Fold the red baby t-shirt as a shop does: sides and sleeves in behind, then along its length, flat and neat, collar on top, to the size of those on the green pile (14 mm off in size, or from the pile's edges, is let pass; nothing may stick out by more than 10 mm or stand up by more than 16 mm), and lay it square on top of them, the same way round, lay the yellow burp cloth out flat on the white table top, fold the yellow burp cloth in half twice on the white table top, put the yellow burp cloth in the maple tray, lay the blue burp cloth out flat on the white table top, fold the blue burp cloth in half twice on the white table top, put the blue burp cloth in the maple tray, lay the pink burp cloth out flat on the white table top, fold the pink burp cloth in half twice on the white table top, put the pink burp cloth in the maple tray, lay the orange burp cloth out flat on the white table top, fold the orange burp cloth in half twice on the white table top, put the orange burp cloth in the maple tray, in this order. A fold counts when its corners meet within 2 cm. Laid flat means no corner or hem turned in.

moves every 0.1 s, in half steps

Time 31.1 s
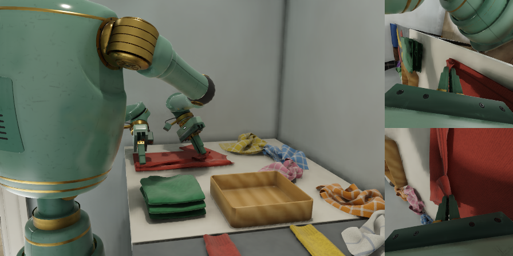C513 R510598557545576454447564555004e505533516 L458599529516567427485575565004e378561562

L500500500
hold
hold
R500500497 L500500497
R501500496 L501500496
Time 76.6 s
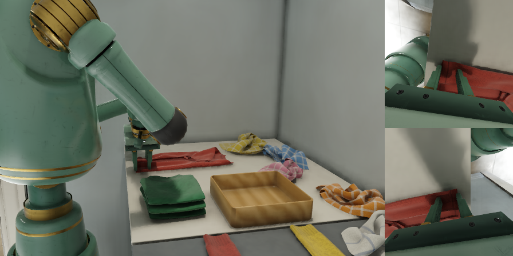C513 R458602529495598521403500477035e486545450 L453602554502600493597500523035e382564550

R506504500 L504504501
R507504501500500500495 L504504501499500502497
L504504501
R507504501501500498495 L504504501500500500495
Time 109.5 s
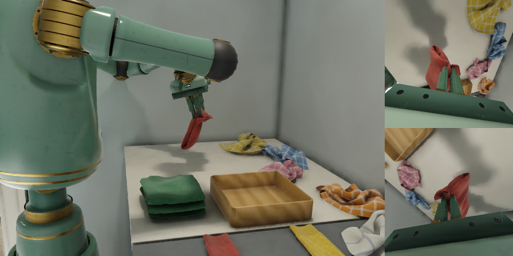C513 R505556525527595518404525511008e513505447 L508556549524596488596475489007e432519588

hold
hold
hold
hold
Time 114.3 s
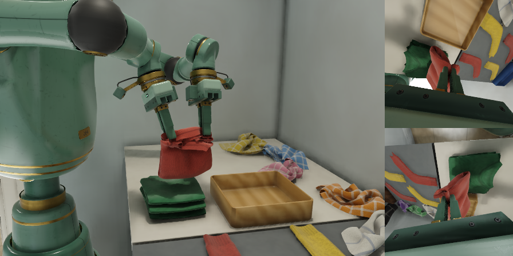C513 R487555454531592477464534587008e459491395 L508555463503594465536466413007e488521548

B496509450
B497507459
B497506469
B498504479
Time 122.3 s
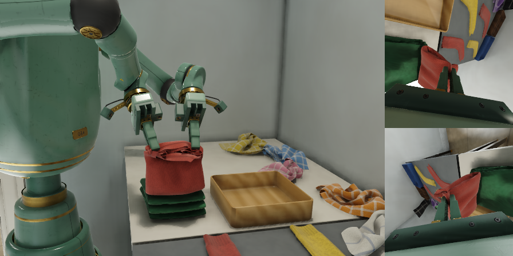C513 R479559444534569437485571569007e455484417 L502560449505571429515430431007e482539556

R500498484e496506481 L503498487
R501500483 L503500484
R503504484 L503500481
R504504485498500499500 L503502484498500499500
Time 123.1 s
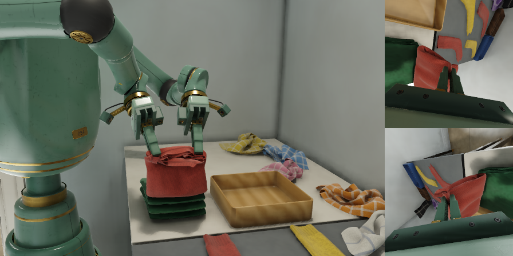C513 R480561437535569436485571569007e453486410 L504561442505570428515429432007e483540550

R501506496497500500500 L501504493498500499500
R500508497 L500506497
R497510500 L499510502
R496512502 L500512503
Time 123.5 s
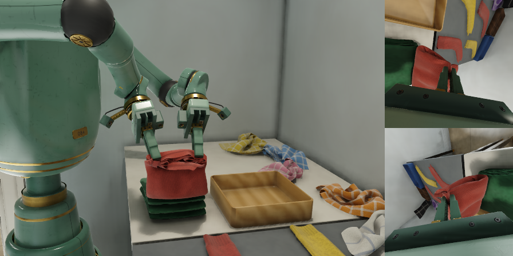C513 R480563437535568436485572568007e453488410 L504563442506569428515428432007e482540549

R497514503 L499514504
R499514504 L499516504
R499512504 L499514504
R499508507 L496508507
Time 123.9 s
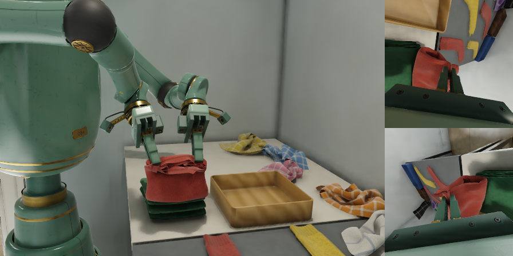C513 R480566438535568436485572568007e454490412 L504566443506570428515428432007e481542550

R497506510 L495504512
R494504516 L496504517
R495502522 L495504522
R495502525 L493502523e492508522
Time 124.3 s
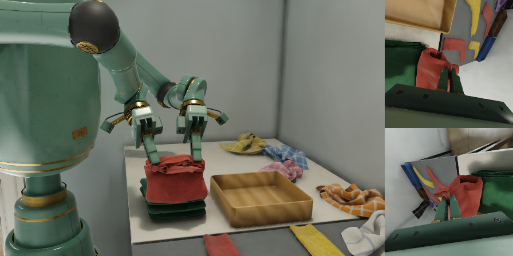C513 R479567442535568436485572568007e455491415 L503567447506569428515428432007e480542554

R495504525 L493502523
R495504525 L495504525
R494506526e503512521 L493504523
R492508525e503512521 L493508523
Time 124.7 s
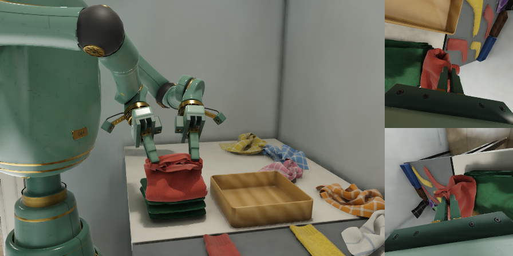C513 R478569447534568436485572568007e456492420 L502569452506569428515428432007e478543559

R493510523 L492512522
R495512522 L493512523
R495512522 L493510523
R493512520 L493510520
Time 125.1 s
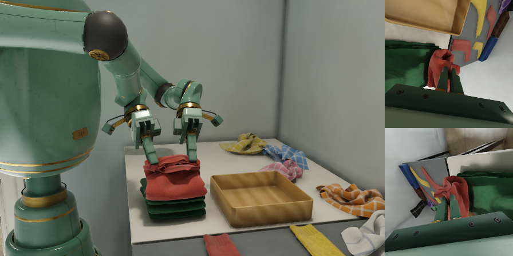C513 R477571452535568435485572568007e456495426 L500571457506569428515428432007e476544564

R493512520 L494512519
R493514520e498520514 L494514519
R493512518e497528510 L496514520
R493512518e497528510 L496512517
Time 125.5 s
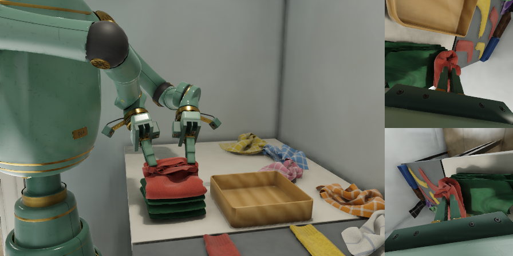C513 R476574456534568435485572568007e456499429 L499574461506569428515428432007e474544569

R493514518e497526513 L494514516
R496514517 L494514516
R496514515 L494514516
R495514512 L496512515
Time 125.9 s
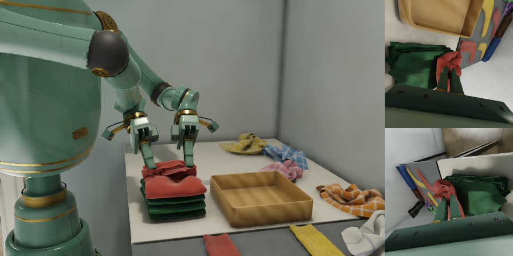C513 R475578460535568435485572568007e456503432 L498578465506569428515428432007e472544572

R495512512 L497512513
R497510513 L497512510
R498508512e495522503 L497510510
R498508509e494526498 L498508509
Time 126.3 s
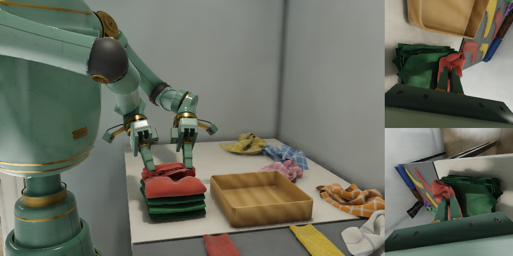C513 R474580462534568436485572568007e455507435 L498580467506569428515428432007e470544575

R496508507e494524500 L498508509
R496508507e496514502 L498508509
R498506506 L499506507
R498506506 L498506506
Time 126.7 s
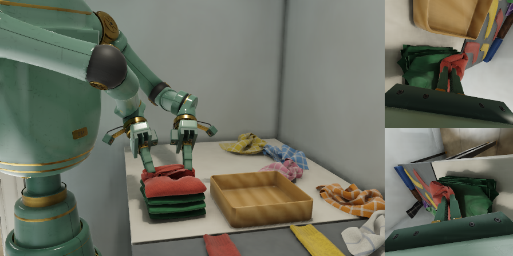C513 R474582464535568435485572568007e454510435 L497582469506569428515428432007e469544576

R498506506 L496506505
R498506506 L497504503
R499504504 L497504503
R499502502
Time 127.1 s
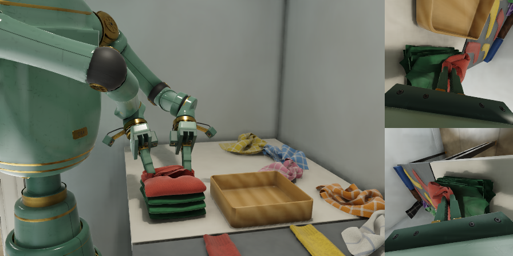C513 R474583465535568435485572568007e454511436 L497583470506569428515428432007e469544577

hold
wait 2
R500500503 L502502501
R502502504 L503504505
R503504505 L505504507
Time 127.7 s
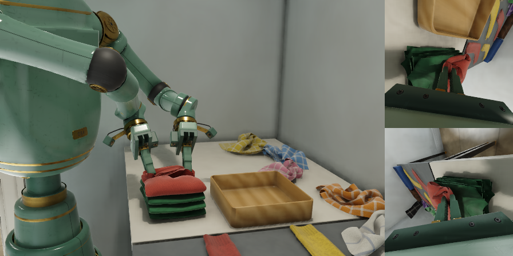C513 R474583465535568435485572568007e453512437 L497583471506569428515428432007e469544578

R503504505 L503506505
R503502505 L505504504
R503502503
L503502503
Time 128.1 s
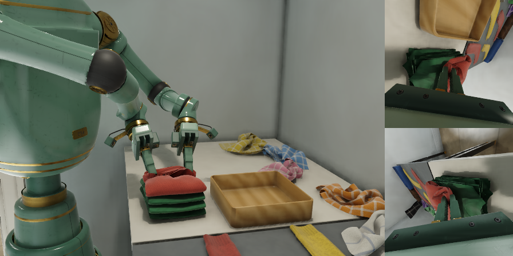C513 R475584466535568435485572568007e453513438 L498584471506569428515428432007e469544578

R500500500501500498506 L502502501500500500506
R500498500 L501500498
R501496498500500500513 L501498498500500500513
R501494498 L501494496
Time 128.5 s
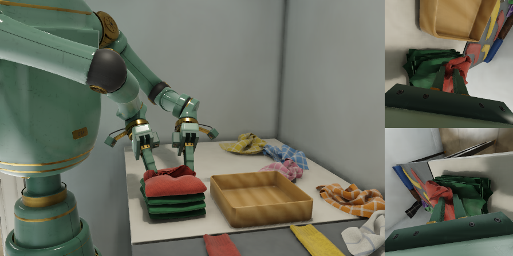C513 R475584466535568436485572568020e453512438 L499584471505569428515428432020e469544578

R500494497500500500504 L501492496500500500504
R500494497 L501494496
R500496497 L501496496
L500496497
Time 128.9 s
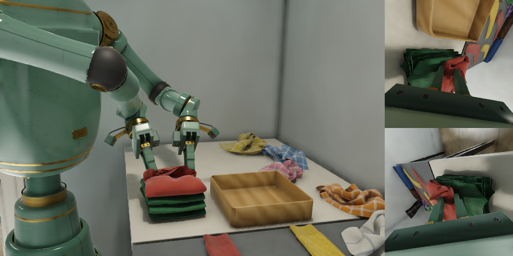C513 R475583466535568436485572568024e454511437 L499583470505569428515428432024e469544577

R498498499
hold
hold
R499500507 L496500507503500500500
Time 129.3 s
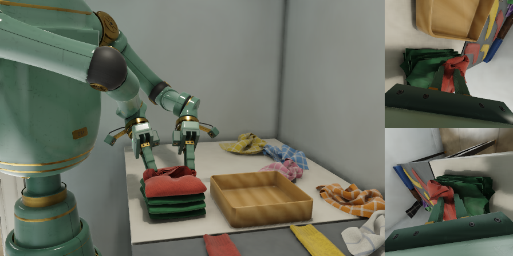C513 R475582466535568436485572568024e454511437 L499583470505569428515428432024e470544577

R498500514502500501500 L494498516
R496498517504500501500 L492496522503500500500
R497496519 L491496523503500500500
R497494519504498501500 L490496521504500501500
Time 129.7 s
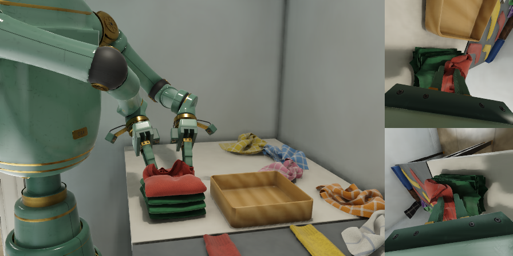C513 R474582470534570437485570570024e453511439 L497582475506571430515430430024e469542581

R497492519 L493494518506500502500
R498492514509500502500 L494492513509500502500
R497490510515500504500 L497490510514500502500
R498484506520500504500 L499484507520500504500
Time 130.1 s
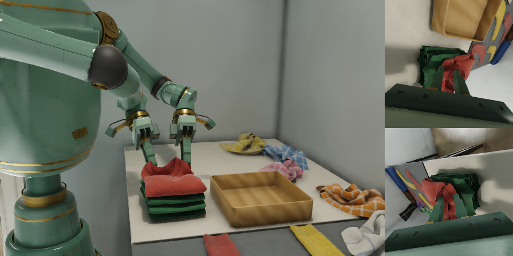C513 R474580473533576444483563575024e454510438 L496580478505577436516437424024e471539582

R499478504525500505500e502500452 L499478504523500507500
R500476503525500505500e499502449 L499474504525500505500
R500474503522500505500e498500456 L500472503523500504500
R499476502517500504500 L499476502519500506500
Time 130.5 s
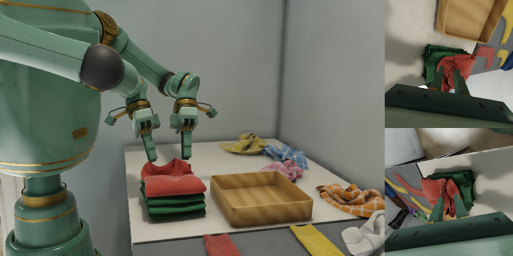C513 R474575473530585457481550585024e454510427 L496575479502586449518450416024e478535577

R499480502513500503500 L497480500516500506500
R499488502509500502500
L500496500
hold
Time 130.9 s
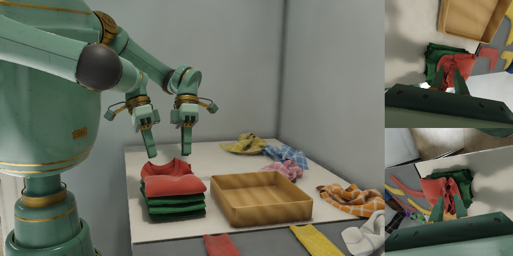C513 R474573474529588463480543588024e453510423 L496573479500590455520456412024e482533574

R500498500
hold
R500498497500500500494 L498498499503500500494
R501494493503502500500 L499494492506500500500
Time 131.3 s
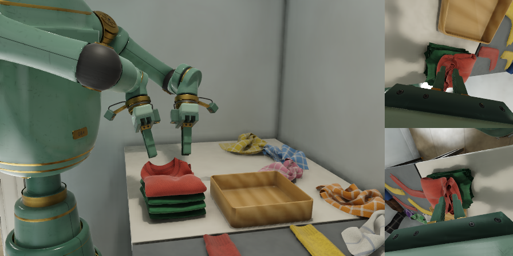C513 R474572473529588463480543588018e453509423 L496573479500590457519457412018e482533573

R502490486507502501492 L501488483507502501492
R501490477512500502500 L501488477510500503500
R502490473513500503500 L502490473513500503500
R505492470513500503500 L505494470515500504500
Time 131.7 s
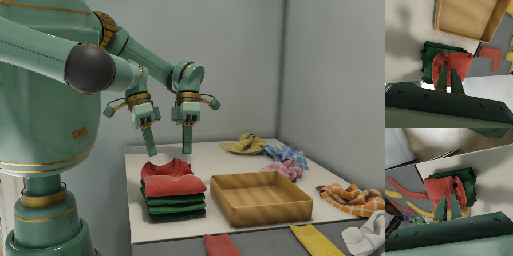C513 R475570468527592471480535591010e452510415 L497570473498593464520465408009e487531565

R504498467513500503490 L506498468515500504491e519494440
R507504461513502503500 L504504464513500503500
R506510458513502503500 L504512459512500502500
R506520458512500502500 L504520459512500502500
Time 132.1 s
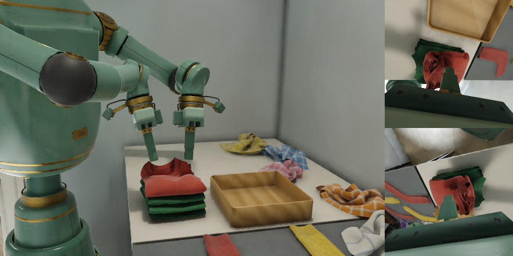C513 R476572460525595480480525595000e446513402 L498572465495596474521475405000e490530552

R505528463509500502500e461538456 L501526464512500502500
R502528479507500501500 L501526477507500501500
R501524493504500501500 L501524493503500500500
R498524499 L500522500
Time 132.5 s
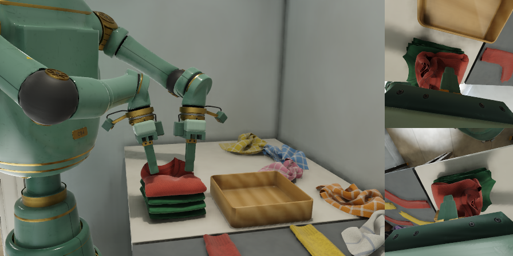C513 R477577455523596484479521596000e440520396 L498578461494598479521481404000e490531544

R500524500 L500520500
R500520500 L500518500
R499514502 L500516500
R499508502 L500508500
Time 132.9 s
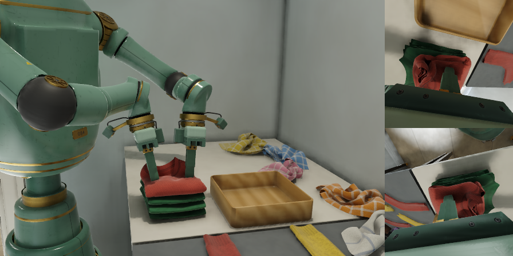C513 R477582455523596484479521596000e438523397 L498582461494598479521480404000e488533543

hold
hold
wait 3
R498500506 L498500506
R497500513 L497500513
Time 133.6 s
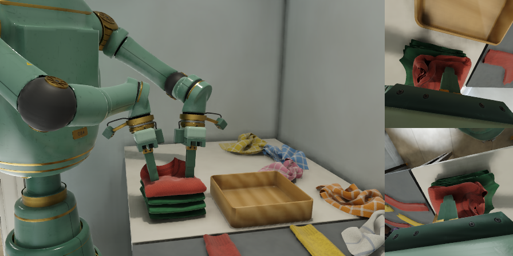C513 R477582456523596484480521596000e438523397 L498582461494598479521480404000e488533544

R496500517 L496500517
R496500517 L496500517
R496500520 L496500517
R495502522 L496500517498500499500
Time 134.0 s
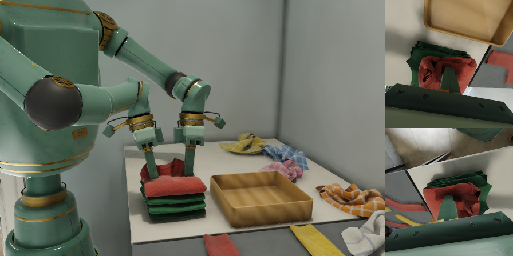C513 R476582460523596484480521596000e440524400 L498582465494597478521480404000e488533548

R492502522500498500500 L496500520
R492502522 L495500522
R493500523498500499500 L493500523
R493500523 L493500523
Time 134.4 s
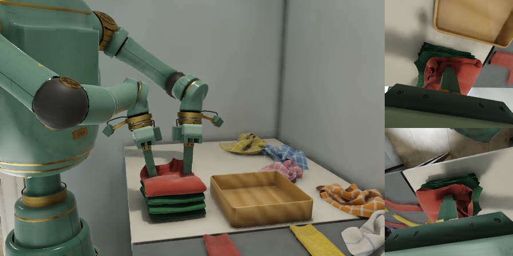C513 R475583464524596484479521595000e442524404 L497583469495597478521479404000e487533553

R495502522 L495500525497500500500
R496504523 L496502523
R495502525498500499500 L493504523
R493502523 L493504523
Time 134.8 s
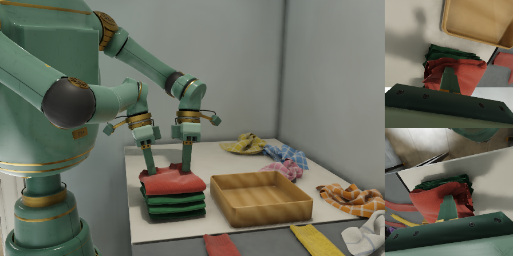C513 R474583470524596483479522595000e443525409 L496583475495597476521478405000e486534559

R495502522498500499500 L493504523498500499500
R493502523497500500500 L493504523497500500500
R493504523 L493504523497500500500
R495506522498500499500 L495504522
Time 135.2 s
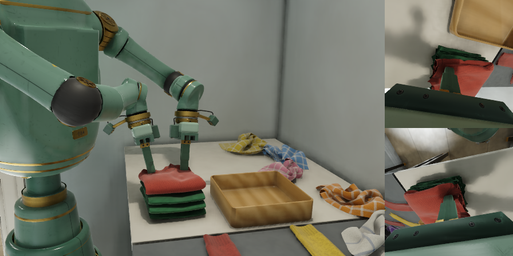C513 R473584474524595482479524595000e445525414 L495584479495597475521476405000e484534565

R495504522 L496504520
R495502522 L495504522
R496502520 L493504520
R494504519 L494504519
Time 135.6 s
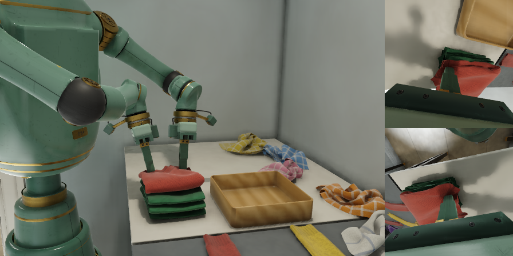C513 R472585480525595481479524595000e446526419 L493585485496597474521476405000e483534570

R494504516 L496504517
R496502517 L496502517
R496498517 L496500517
R496496515 L496496515
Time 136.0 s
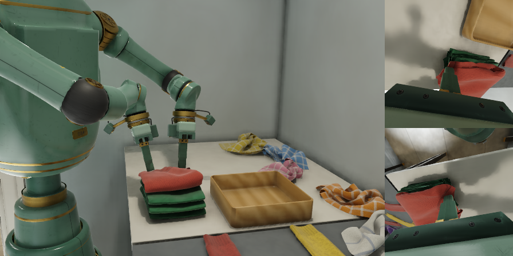C513 R471586483525595481479524595000e446526423 L493586488496597475521476405000e482533574

R496490515502498501500 L497490513
R495484512 L498484514503500500500
R497478510503500500500 L498480512
R497478510 L497478510502500501500e503494505
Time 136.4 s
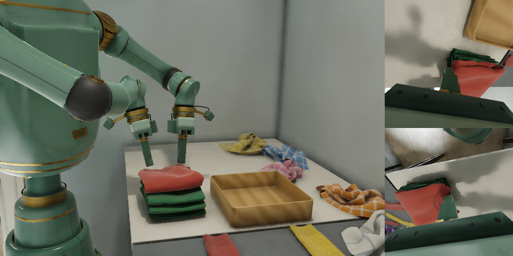C513 R470583486524595482478523595000e447525424 L492583491496597475521477405000e482531576

R497478510503500500500 L498478509502500501500
R496480507 L498480506502500501500
R497488503 L497486503
L497496500
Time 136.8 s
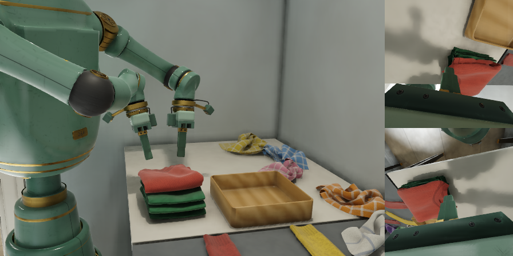C513 R469579488525596484479522595000e449523425 L492579493495597476521478405000e483529577

hold
hold
R502494488503500503514e493506484 L502496488504500501514
R504490474506500502516 L505492475507500501516
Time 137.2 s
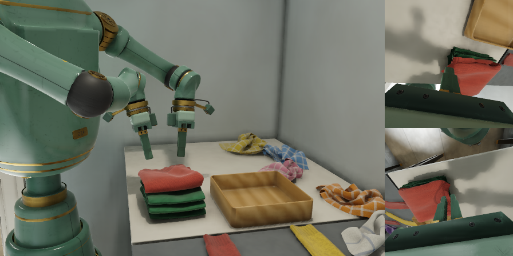C513 R470578486524596485478520596016e448523423 L492578491495597478521480404012e484529575

R507490464507500501500 L508490465507500501500
R508492462509500502511 L508490462509500502511
R509494461510502503500 L508490460510500503500
R509496458510502503509 L508494457512500502509
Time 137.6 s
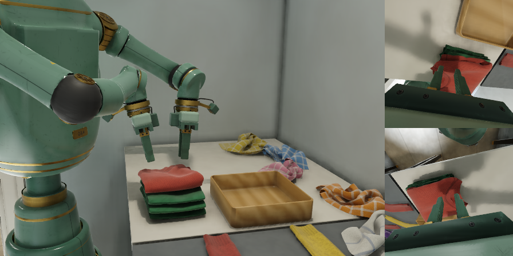C513 R472576477522597492479513597036e445524412 L494576483493599485521487403036e489528564

R509498458509500502500 L509496458512500502500
R508500460509500502500 L508498460510500503500
R508504462509500502500 L507504461509500502500
R507508464509500502500 L505508463507500501500
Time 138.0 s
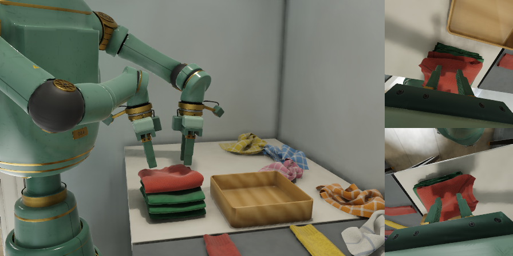C513 R474577468520598499478506597036e440525402 L496577473491599493521495402036e492526550

R506512468507500501500 L506512465506500500500
R508514472507500501500 L506514471506500500500
R507514477 L505514475504500501500
R504512483504500501500 L506512481504500501500
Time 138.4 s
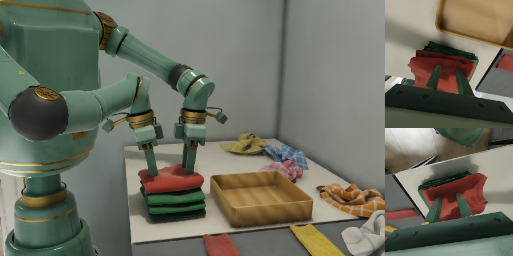C513 R475580463519598503478501598036e435528396 L497580467490599498521500402036e492526541

R502506491 L502506491
R500502497
hold
hold
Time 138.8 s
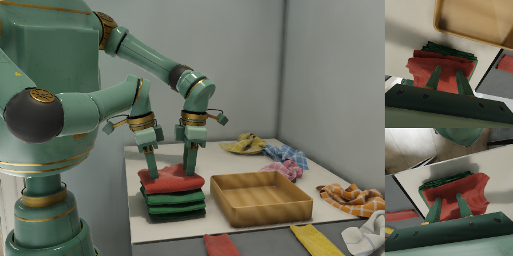C513 R475581462519598504478500598036e434528394 L498581466490599499521501402036e492527539

hold
R498500499 L498502499
R500510500 L500510500
R500518500 L500518500
R499514502 L498514499
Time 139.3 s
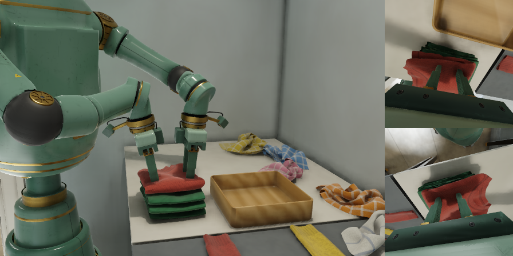C513 R475582462519598504478500598036e433530395 L498582466490599498521501402036e491528538

hold
R500500500 L499500502
hold
R500502500 L500502500
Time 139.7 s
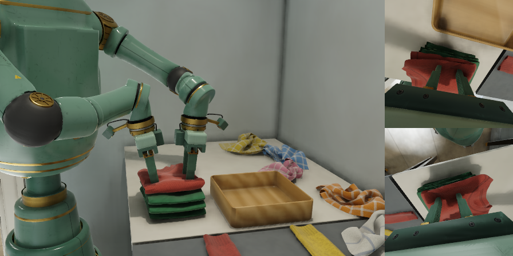C513 R475584462519598504478500598036e433530395 L498584466490599498521501402036e491528539

hold
R500500500 L497502500
hold
hold
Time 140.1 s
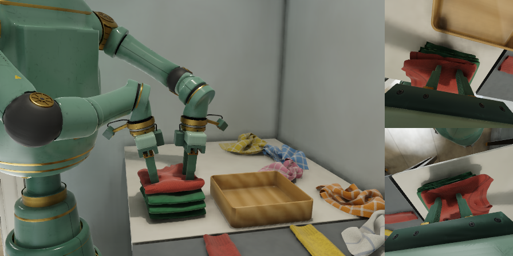C513 R476584462519598504478500598036e433530395 L497584466490599498521501402036e490528538

L500502500
hold
hold
R500502500
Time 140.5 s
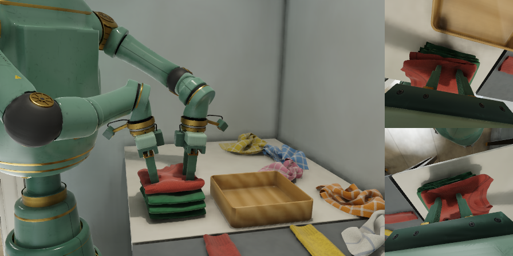C513 R476584462519598504478500598036e433530395 L497585466490599498521501402036e490529538

hold
L499502502
L500502500
R498500499
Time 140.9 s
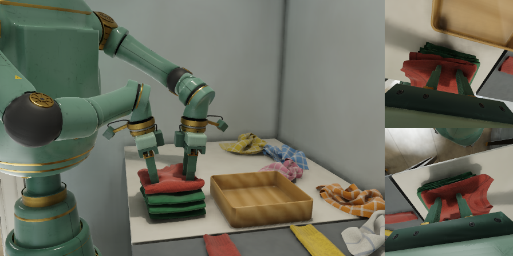C513 R476584462519598504478500598036e433530395 L498585466490599498521501402036e490529538

R500500497 L500500497
R501500496 L501500496500502500500
R502500494500502500500 L502500494
R504502495 L502500494
